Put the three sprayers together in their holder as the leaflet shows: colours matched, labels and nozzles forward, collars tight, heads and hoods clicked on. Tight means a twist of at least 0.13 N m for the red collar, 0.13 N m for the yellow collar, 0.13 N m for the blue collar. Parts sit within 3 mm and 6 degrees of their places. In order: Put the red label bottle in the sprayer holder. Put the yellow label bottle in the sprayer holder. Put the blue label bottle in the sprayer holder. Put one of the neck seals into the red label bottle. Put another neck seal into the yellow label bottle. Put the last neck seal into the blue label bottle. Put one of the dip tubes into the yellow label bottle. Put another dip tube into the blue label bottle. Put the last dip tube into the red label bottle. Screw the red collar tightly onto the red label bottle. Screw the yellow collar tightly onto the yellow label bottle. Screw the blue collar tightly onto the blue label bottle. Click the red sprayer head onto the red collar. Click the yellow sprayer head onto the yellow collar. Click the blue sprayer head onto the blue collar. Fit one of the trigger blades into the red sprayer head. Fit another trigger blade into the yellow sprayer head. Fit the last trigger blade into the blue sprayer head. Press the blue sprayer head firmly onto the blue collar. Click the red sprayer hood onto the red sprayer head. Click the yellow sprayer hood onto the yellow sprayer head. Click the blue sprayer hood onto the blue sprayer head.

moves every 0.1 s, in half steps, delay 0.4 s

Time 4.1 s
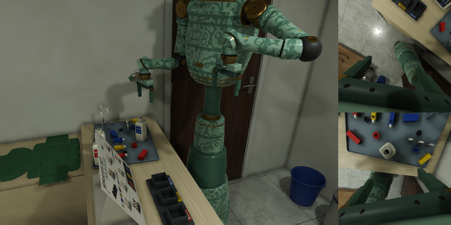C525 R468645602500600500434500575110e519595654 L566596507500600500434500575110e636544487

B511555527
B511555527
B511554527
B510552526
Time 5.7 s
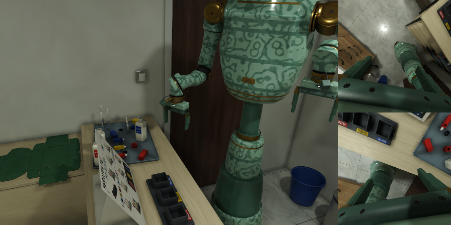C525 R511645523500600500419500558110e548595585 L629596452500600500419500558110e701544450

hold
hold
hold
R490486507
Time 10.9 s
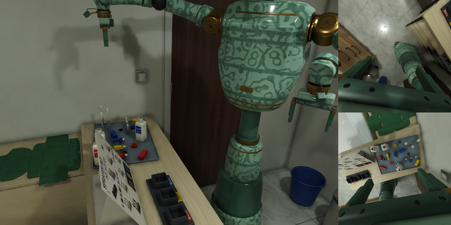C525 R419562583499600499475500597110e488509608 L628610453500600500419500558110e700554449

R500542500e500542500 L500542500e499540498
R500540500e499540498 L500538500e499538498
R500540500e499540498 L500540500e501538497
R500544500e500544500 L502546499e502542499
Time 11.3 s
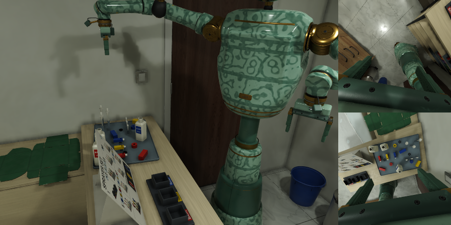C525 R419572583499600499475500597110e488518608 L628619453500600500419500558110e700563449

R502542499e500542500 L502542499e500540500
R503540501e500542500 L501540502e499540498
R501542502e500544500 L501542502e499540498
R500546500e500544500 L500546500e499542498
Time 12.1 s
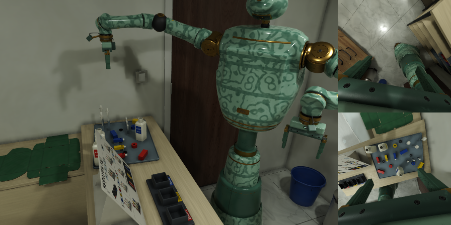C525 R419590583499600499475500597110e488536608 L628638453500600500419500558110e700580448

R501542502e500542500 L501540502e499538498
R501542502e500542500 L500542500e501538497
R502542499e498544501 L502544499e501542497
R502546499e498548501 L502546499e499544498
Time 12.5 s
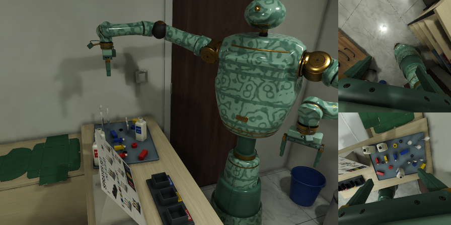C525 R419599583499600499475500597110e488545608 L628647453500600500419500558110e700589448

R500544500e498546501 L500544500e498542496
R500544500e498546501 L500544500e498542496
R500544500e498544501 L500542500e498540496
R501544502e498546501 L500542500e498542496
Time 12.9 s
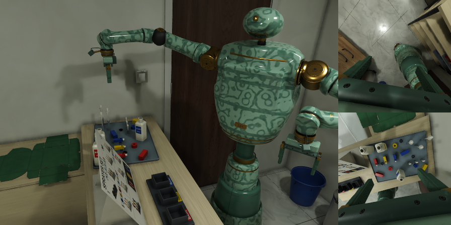C525 R419609583499600499475500597110e488555609 L628656453500600500419500558110e700597447

R501542502e498546501 L500542500e498540496
R500540500e498544501 L501542502e500540496
R502542499e498544501 L501542502e500540496
R503538501e500542500 L500538500e500538496
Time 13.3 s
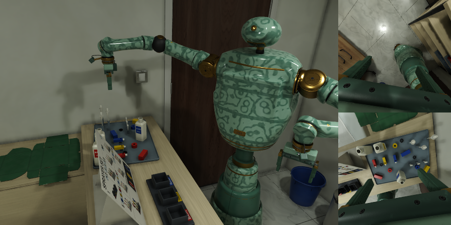C525 R419618583499600499475500597110e488564609 L628666453500600500419500558110e700606446

R501530502e500540500 L502532499e499536494
R500522500e499528498 L502522499e500526496
R501514502e500516500 L500514500e499516498
R501506502 L500508500
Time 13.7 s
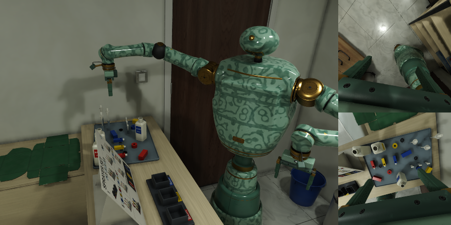C525 R419628583499600499475500597110e488574609 L628675453500600500419500558110e700614445

L501504502
hold
hold
R516500505
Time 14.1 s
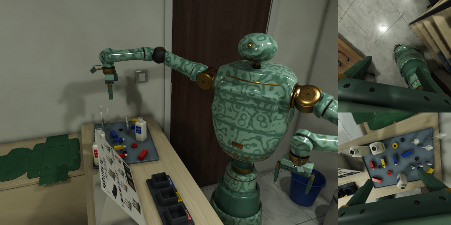C525 R419630583499600499475500597110e488578609 L628678453500600500419500558110e700618445

R534498509
R554498512e535490549
R573500513502500499500
R589500518
R595500522501500497500
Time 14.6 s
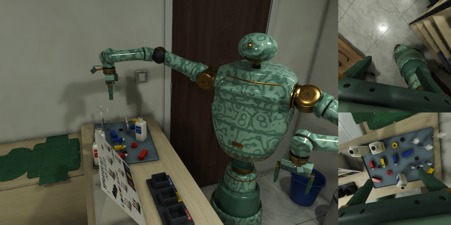C525 R421630584498600499475500597110e490579614 L628678453500600500419500558110e700618445

R596500526500500496500
R588502525
R575500521
R562498514
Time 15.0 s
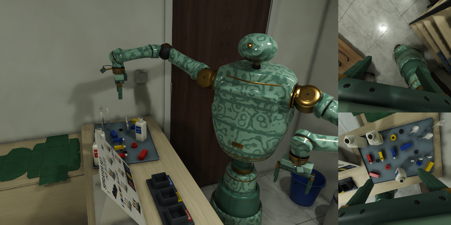C525 R436630586498600500475499597110e502571625 L628678453500600500419500558110e700618445

R541498510
R527498508501500497500
R514500504
hold
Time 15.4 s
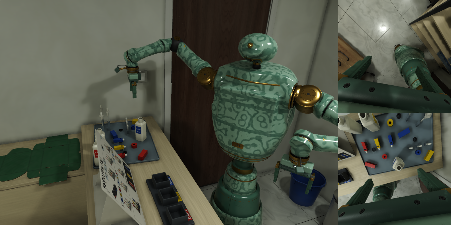C525 R453630591499600500475500597110e515564632 L628678453500600500419500558110e700618445

hold
hold
B500498503
B499490514
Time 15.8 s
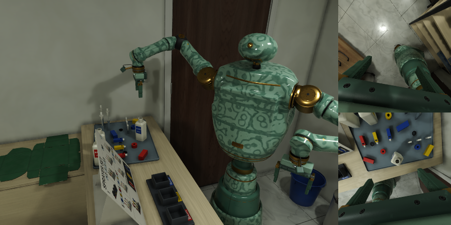C525 R458630592500600500475500597110e517563633 L628678453500600500419500558110e700618445

B497480529
B496471541
R496502505 B496467546
B496470543
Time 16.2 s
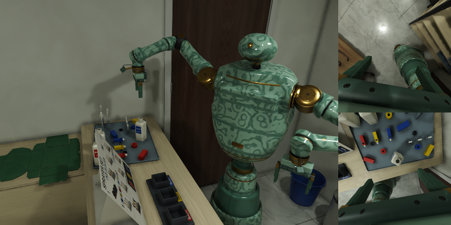C525 R457630590500600500473500596110e515563632 L629678454500600500418500557110e700618447

B497477533
B498488517
hold
hold
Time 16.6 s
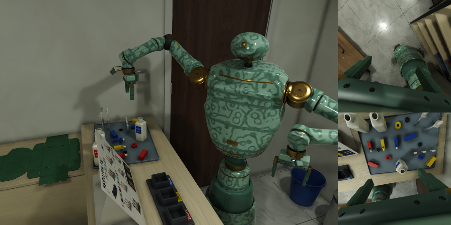C525 R443631581500600500461500592110e496563628 L630678466500600500411500547110e703618468

hold
hold
R491510487500490500466
R481520469500478500500
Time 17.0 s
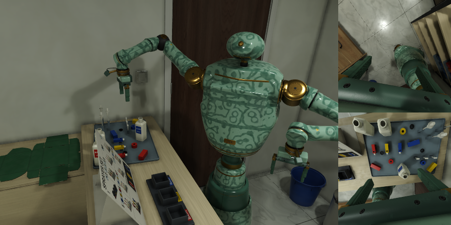C525 R440630577500600500459500591110e491563627 L631678468500600500410500544110e703618473

R466534448500464500500
R451546433500452500500
R443554424500444500500
R444558421500440500500
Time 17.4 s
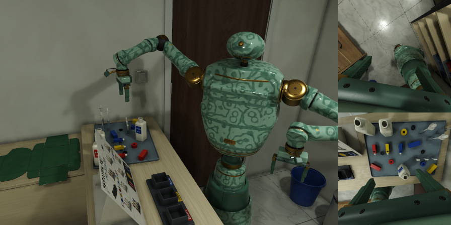C525 R438632574500600500452500588076e488565626 L631678468500600500410500544110e703618473

R445558418498438501500
R446558416498438501500
R445556418499438503500
R445556418499440503500e468632397
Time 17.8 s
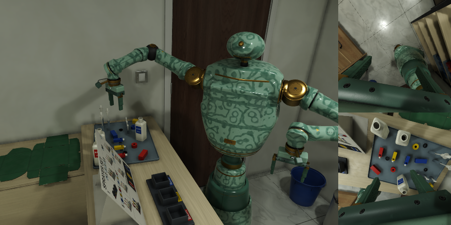C525 R427643559501600501423500563076e472581615 L631678468500600500410500544110e703618473

R449552425499446503500e483596396
R459550436499454503500
R474548460502470504500
R487544480502484504500
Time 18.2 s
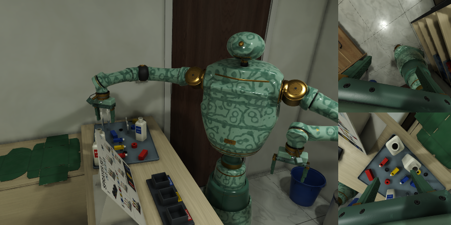C525 R414656540502600500402502518076e462608597 L631678468500600500410500544110e703618472

R494536492499492503500
R497526499
R498514501
R500504500
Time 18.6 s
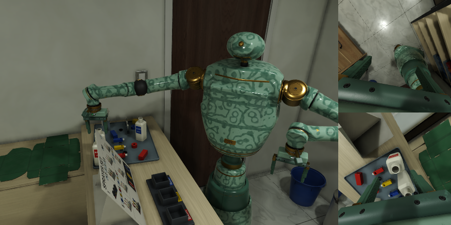C525 R410665532501600501400501499076e462619582 L631678468500600500410500544110e703618472

hold
hold
hold
hold
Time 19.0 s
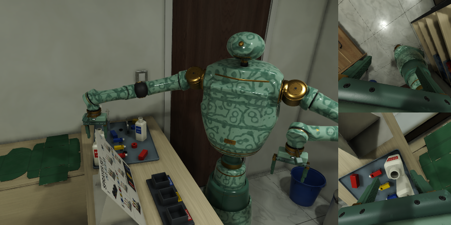C525 R409669532501600500400501498076e462620582 L631678468500600500410500544110e703618472

R500514500501498502500
R499530498501496502500
R499548498500496500500
R500558500
R501556502
R501548502
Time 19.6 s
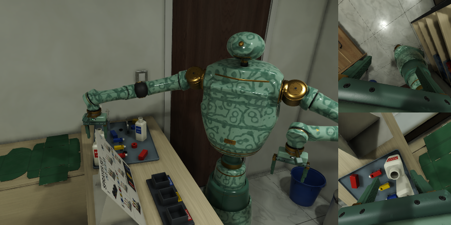C525 R409671532500600500400500497076e462622581 L631678468500600500410500544110e703618472

R501532502
R500518500
hold
hold
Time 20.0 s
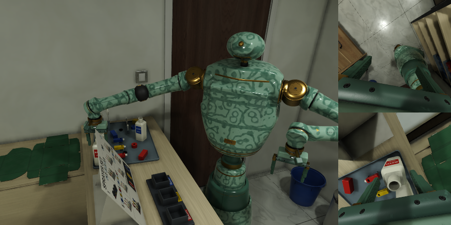C525 R409682532500600500400500496076e464626580 L631678468500600500410500544110e703618472

hold
R501500502500500500460
R501500502500500500460
R500500500500500500460
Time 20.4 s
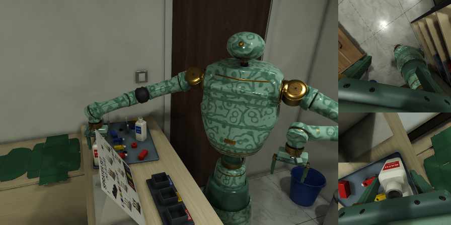C525 R409686532500600500400500496076e464627579 L631678468500600500410500544110e703618472

R500500500500500500490
R500494500500500500490
R501484502500500500490
R501472502
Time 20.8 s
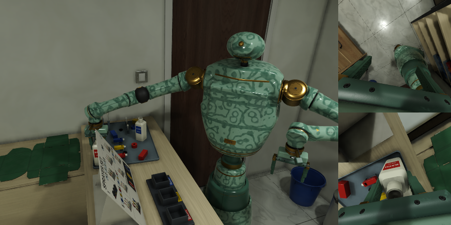C525 R409686532500600500400500496055e464627580 L631678468500600500410500544110e703618472

R503466501
R500468500
R500478500
R500490500
R501496502
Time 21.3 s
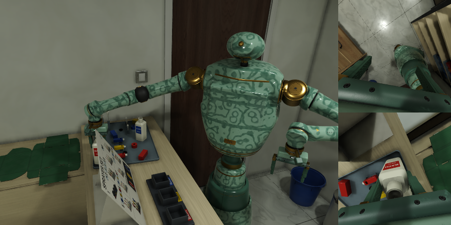C525 R409682532500600500400500496055e463625581 L631678468500600500410500544110e703618472

hold
hold
hold
R500482500
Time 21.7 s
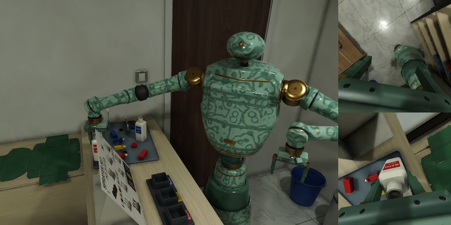C525 R409679532500600500400500496055e463624581 L631678468500600500410500544110e703618472

R498460501
R500432500500498500500
R504410500500492500500
R505394497500480500500
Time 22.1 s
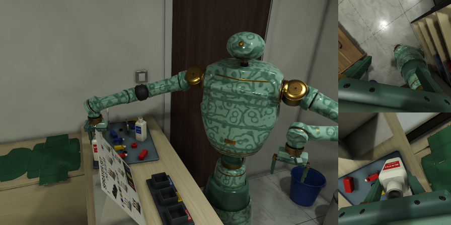C525 R409677532500600500400500496055e463624581 L631678468500600500410500544110e703618472

R506390494500466500500
R509388491500454500500
R512386489500446500500
R513386491500444500500e491444480
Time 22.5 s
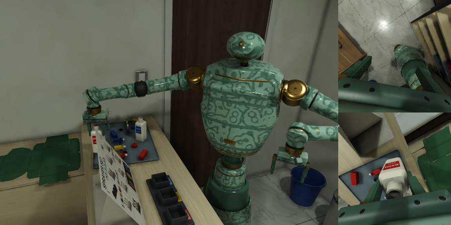C525 R410660532500600500401500489055e461617582 L631678468500600500410500544110e703618472

R515390490502442499500e495434482
R522392482502438499500e498424483
R530400468500436500500e500428479
R549422451500434500500e501442481
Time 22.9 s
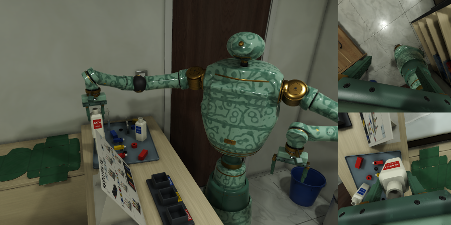C525 R412636530499600500411499454055e460608578 L631678468500600500410500544110e703618472

R567452439500432500500e504460482 Le503496501
R578482429500436500500e504478482
R582502424499442498500e504488478
R582516424499442498500e503488471
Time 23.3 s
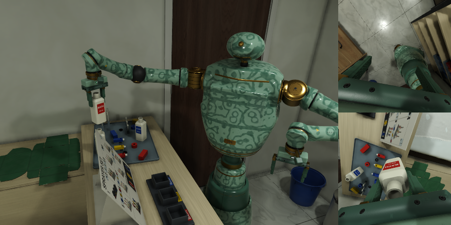C525 R419616523499600500442500419055e460593574 L631678468500600500410500544110e703618473

R579524428499444498500e503496471
R578532429499444498500e504500464
R578542429499446498500
R575550433499454498500
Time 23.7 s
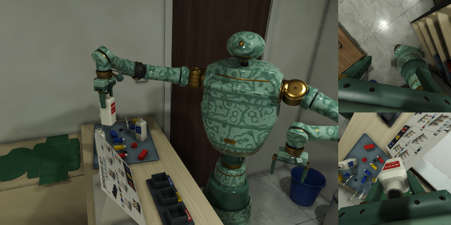C525 R436615508499600501484500401055e460589570 L631678468500600500410500544110e703618472

R575554433497462499500
R573554434497476499500
R572552432500488500500
R573554434500496500500
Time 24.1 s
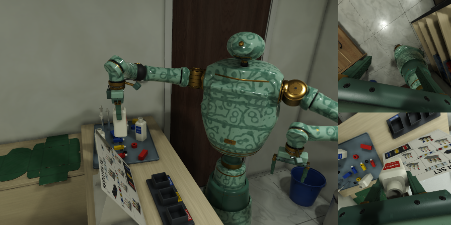C525 R452624493500600501522501403055e461592561 L631678468500600500410500544110e703618472

R575554433
R574554435
R572552435
R572554432e538542432
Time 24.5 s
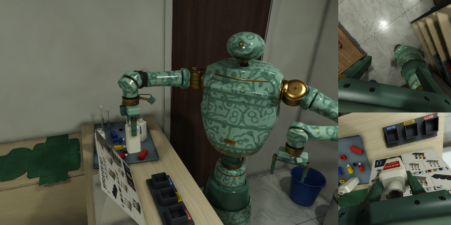C525 R468635479499600501534501406055e464597549 L631678468500600500410500544110e703618472

R573554429
R574554431
R577552432
R577548436
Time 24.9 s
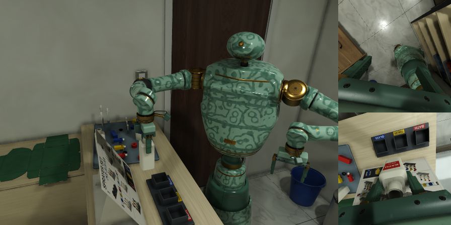C525 R483646465500600501534501406055e471604535 L631678468500600500410500544110e703618472

R575546437
R566542442
R556542448
R540540460
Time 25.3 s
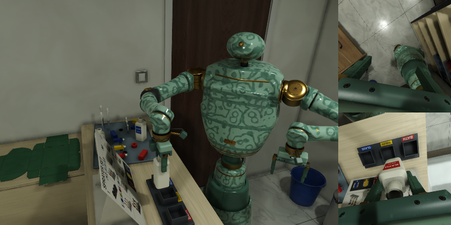C525 R499658451500600501534501406055e483610521 L631678468500600500410500544110e703618472

R525540475
R508534489
R500524496
R498512501
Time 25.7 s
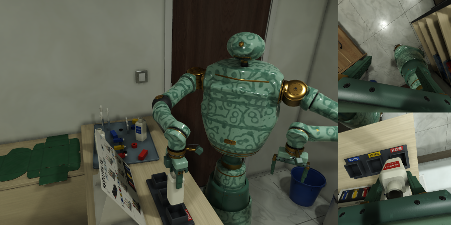C525 R511667440500600501534501406055e497614511 L631678468500600500410500544110e703618472

hold
hold
R500500500
hold
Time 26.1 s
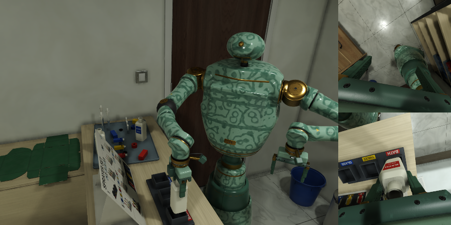C525 R512672438500600500534500406055e499617510 L631678468500600500410500544110e703618472

hold
hold
hold
R501498502
R501496502
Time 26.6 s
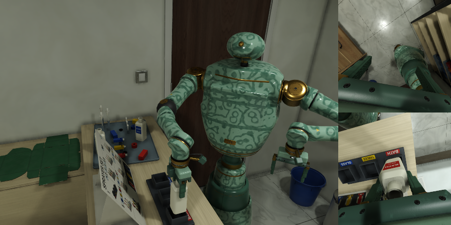C525 R512672438500600500534500406055e499617510 L631678468500600500410500544110e703618472

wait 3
R496506497
R494512497
R494514497
R494514497
R497512499
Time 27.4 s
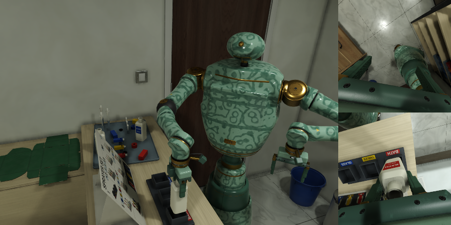C525 R512672438500600500534500406055e499617510 L631678468500600500410500544110e703618472

R498510501
R500510500
R500508500
R500504500
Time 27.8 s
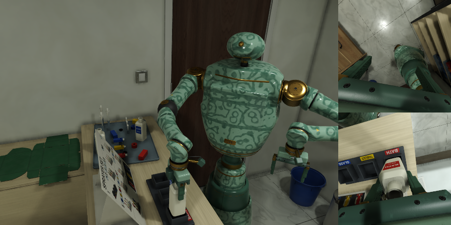C525 R511675438500600500534501406055e501619509 L631678468500600500410500544110e703618472

hold
hold
R501510502
R501520502
